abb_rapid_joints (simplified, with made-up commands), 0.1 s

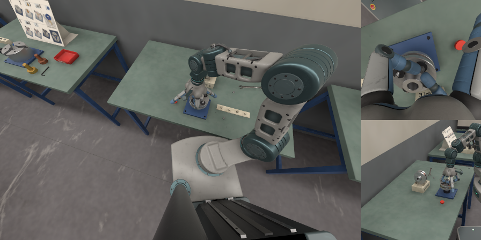R joints 80 -116 15 108 0 57 31, 383 48 102, 0 0 -100, 100 7 0, 7, tips 0 -13 129, 124 0 138, 0 12 127, -124 0 138. Torso joints 584. Base. Camera 0 158 683, 42 -4 -91, -9 -100 0
MoveAbsJ [80.3,-116.1,15.0,107.9,0.2,57.0,31.4], v10, fine, tool0;
g_MoveTo 6.6;
Set_thumb [0.0,-13.2,128.7];
Set_index [123.8,0.0,138.4];
Set_middle [0.0,12.4,126.9];
Set_ring [-123.8,0.0,138.4];
Set_torso [583.9];
Set_base [0.0,0.0,0.0];

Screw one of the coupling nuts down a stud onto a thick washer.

MoveAbsJ [76.6,-113.0,12.9,110.5,0.1,56.5,2.7], v150, fine, tool0;
g_MoveTo 5.2;
Set_thumb [0.0,-13.2,127.7];
Set_index [124.2,0.0,138.4];
Set_middle [0.0,11.6,126.3];
Set_ring [-124.2,0.0,138.4];
Set_base [0.3,0.0,0.0];
